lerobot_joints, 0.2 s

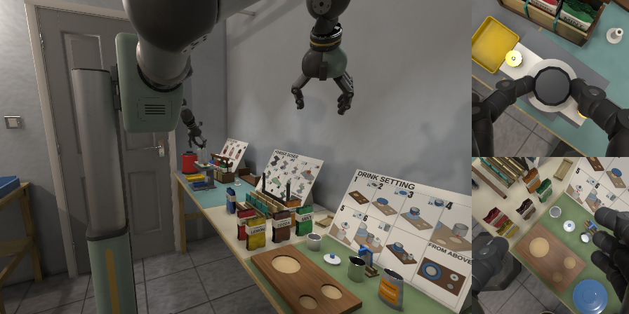R joints 109 103 -77 120 -82 29 162, 415 -423 1322, 45 45 -77, 71 -71 0, 79, tips 0 -49 145, 23 47 146, 0 47 147, -23 48 147. L joints 86 108 -100 121 -53 -28 -144, 402 592 1093, 45 29 -85, 52 -86 -2, 29, tips 0 26 144, 23 -77 145, 0 -21 146, -23 -77 145. Torso joints 910. Base. Camera -33 -860 1296, 42 89 -19, 90 -43 -1
{"right_j1.pos": 109.4, "right_j2.pos": 103.1, "right_j3.pos": -76.8, "right_j4.pos": 120.1, "right_j5.pos": -82.0, "right_j6.pos": 28.9, "right_j7.pos": 162.3, "right_grip.pos": 63, "right_thumb_x.pos": 0.0, "right_thumb_y.pos": -49.2, "right_thumb_z.pos": 144.9, "right_index_x.pos": 23.0, "right_index_y.pos": 47.5, "right_index_z.pos": 146.5, "right_middle_x.pos": 0.0, "right_middle_y.pos": 47.4, "right_middle_z.pos": 146.5, "right_ring_x.pos": -23.0, "right_ring_y.pos": 47.6, "right_ring_z.pos": 146.6, "left_j1.pos": 86.1, "left_j2.pos": 107.7, "left_j3.pos": -100.1, "left_j4.pos": 121.4, "left_j5.pos": -52.7, "left_j6.pos": -28.0, "left_j7.pos": -143.8, "left_grip.pos": 23, "left_thumb_x.pos": 0.0, "left_thumb_y.pos": 25.9, "left_thumb_z.pos": 144.5, "left_index_x.pos": 23.0, "left_index_y.pos": -77.4, "left_index_z.pos": 145.4, "left_middle_x.pos": 0.0, "left_middle_y.pos": -21.0, "left_middle_z.pos": 146.3, "left_ring_x.pos": -23.0, "left_ring_y.pos": -77.3, "left_ring_z.pos": 144.8, "t1.pos": 910.1, "forward.pos": 0.0, "left.pos": 0.0, "turn_left.pos": 0.0}

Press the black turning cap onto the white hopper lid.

{"right_j1.pos": 109.4, "right_j2.pos": 103.1, "right_j3.pos": -76.8, "right_j4.pos": 120.1, "right_j5.pos": -82.0, "right_j6.pos": 28.9, "right_j7.pos": 162.3, "right_grip.pos": 63, "right_thumb_x.pos": 0.0, "right_thumb_y.pos": -49.0, "right_thumb_z.pos": 144.8, "right_index_x.pos": 23.0, "right_index_y.pos": 47.4, "right_index_z.pos": 146.5, "right_middle_x.pos": 0.0, "right_middle_y.pos": 47.4, "right_middle_z.pos": 146.5, "right_ring_x.pos": -23.0, "right_ring_y.pos": 47.5, "right_ring_z.pos": 146.6, "left_j1.pos": 85.8, "left_j2.pos": 107.6, "left_j3.pos": -100.6, "left_j4.pos": 121.2, "left_j5.pos": -51.8, "left_j6.pos": -28.3, "left_j7.pos": -144.1, "left_grip.pos": 11, "left_thumb_x.pos": 0.0, "left_thumb_y.pos": 12.9, "left_thumb_z.pos": 140.5, "left_index_x.pos": 23.0, "left_index_y.pos": -77.3, "left_index_z.pos": 145.4, "left_middle_x.pos": 0.0, "left_middle_y.pos": -0.1, "left_middle_z.pos": 138.4, "left_ring_x.pos": -23.0, "left_ring_y.pos": -77.5, "left_ring_z.pos": 144.6, "t1.pos": 910.1, "forward.pos": 0.0, "left.pos": 0.0, "turn_left.pos": 0.0}
